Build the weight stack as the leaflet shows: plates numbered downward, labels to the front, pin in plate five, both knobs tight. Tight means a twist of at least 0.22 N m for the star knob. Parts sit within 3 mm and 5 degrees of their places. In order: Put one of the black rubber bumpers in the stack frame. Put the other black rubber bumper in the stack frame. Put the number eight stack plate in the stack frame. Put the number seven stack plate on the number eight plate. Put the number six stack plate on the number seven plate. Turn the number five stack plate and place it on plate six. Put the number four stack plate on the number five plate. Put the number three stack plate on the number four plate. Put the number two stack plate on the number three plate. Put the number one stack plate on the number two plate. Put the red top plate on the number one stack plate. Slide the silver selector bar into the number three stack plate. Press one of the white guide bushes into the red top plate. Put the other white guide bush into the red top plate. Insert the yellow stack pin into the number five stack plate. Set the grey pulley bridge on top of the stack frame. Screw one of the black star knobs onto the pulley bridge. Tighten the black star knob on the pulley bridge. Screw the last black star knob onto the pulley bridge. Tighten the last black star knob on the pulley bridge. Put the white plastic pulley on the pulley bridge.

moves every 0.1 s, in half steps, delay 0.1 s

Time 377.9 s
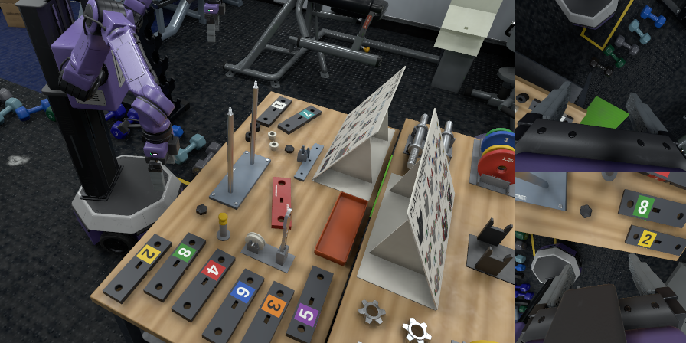C544 R449678433501600500494500400094e407603502 L465665620500600500506500600094e411615683

hold
R500496500 L500496500
R500486500e500486500 L500486500e500486500
R500470500e500470500 L500470500e500470500
R500454500e500454500 L500454500e500456500
R498442501e498448501 L498442501e499448498
R500438500e497446499 L500438500e499446498
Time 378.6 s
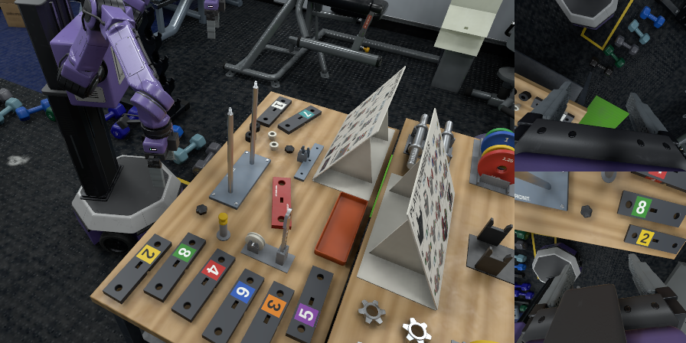C544 R449674433501600500494500400094e407599502 L465661620500600500506500600094e411611683

R500442500e498448501 L500442500e499446498
R500448500e500450500 L500448500e500448500
R500452500e500450500 L500452500e500450500
R500448500e500450500 L500450500e500450500
R500450500e500450500 L500450500e500450500
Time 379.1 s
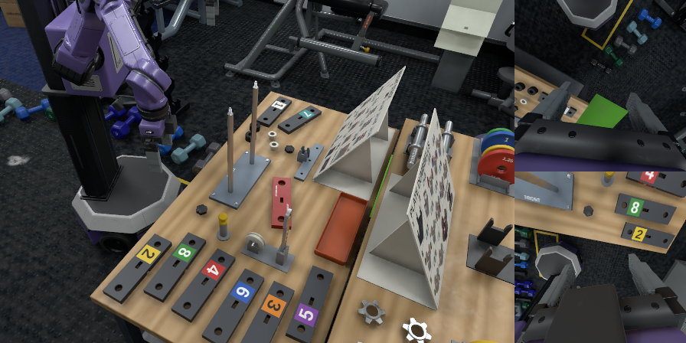C544 R449660433501600500494500400094e406585502 L465647620500600500506500600094e411597683

R500450500e500450500 L500450500e500450500
R500452500e500450500 L500452500e500450500
R500452500e500450500 L500450500e500450500
R498454501e500450500 L500452500e500450500
R498460501e503452501 L498460501e502454503
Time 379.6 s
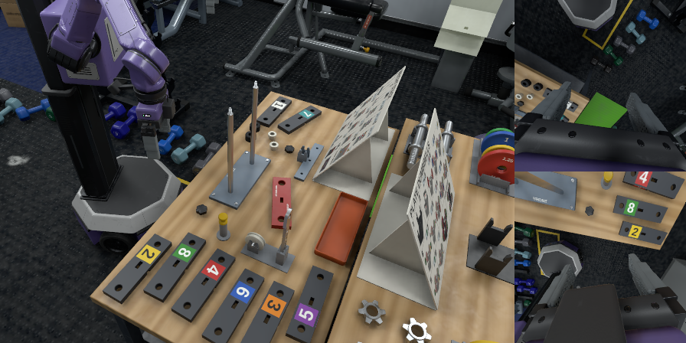C544 R449649433501600500494500400094e406574502 L465636620500600500506500600094e411586683

R500474500 L498476501
R500488500
hold
hold
hold
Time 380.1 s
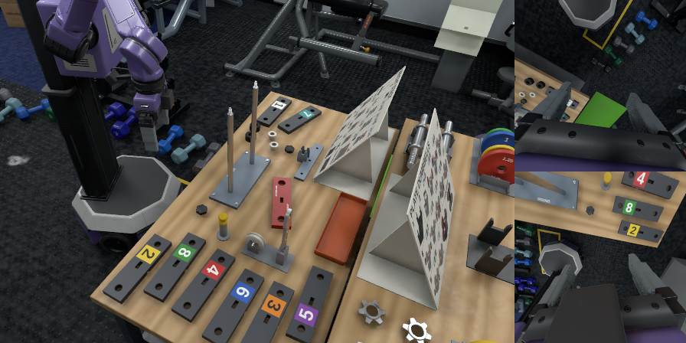C544 R449645433501600500494500400094e407570502 L465632620500600500506500600094e411582683

hold
B500500498
B500500491
B501500481
R498500497 L501498497 B502500470
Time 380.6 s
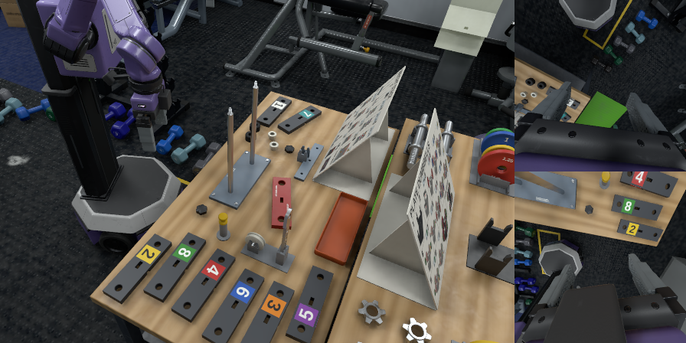C544 R445644431501600500492500400094e405570501 L466632617500600500509500600094e414582682

B502500460
R498502497 B503500451
L499500498 B503500444
R497500499 L499500498 B503500437
B504500431
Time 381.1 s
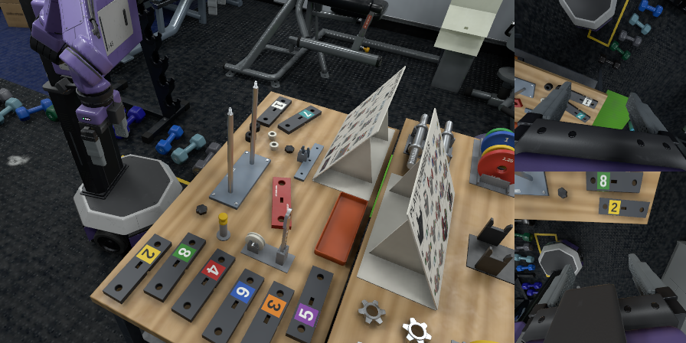C544 R417645416501600500474500404094e391570493 L472632596500600500527500596094e433582669

B504500425
B504500421
R497500499 L499500498 B504500418
B505500417
B505500417
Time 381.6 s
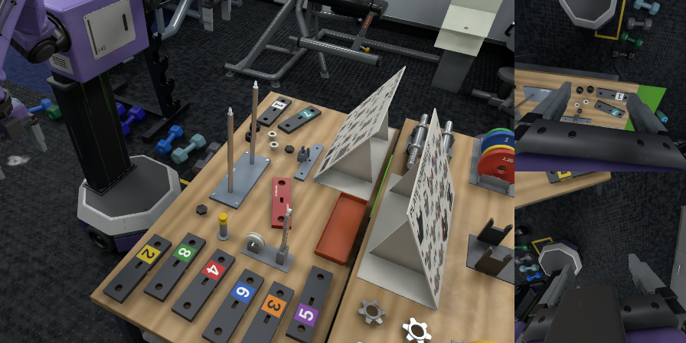C544 R374645405501600499450500414094e371570486 L474632564500600500551500586094e453582648

B504500419
B504500421
B504500425
B504500430
B504500436
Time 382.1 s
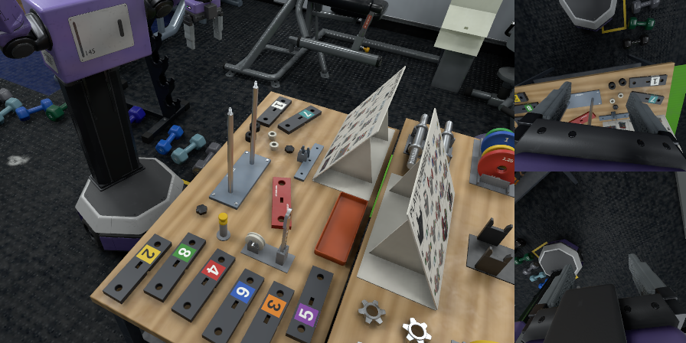C544 R321645407501600499425500433094e341570486 L465632528500600500575500566094e472582610

R503498501 B503500443
B503500451
R503498501 L501498502 B502500460
B502500470
R503500501 L504500502 B501500480
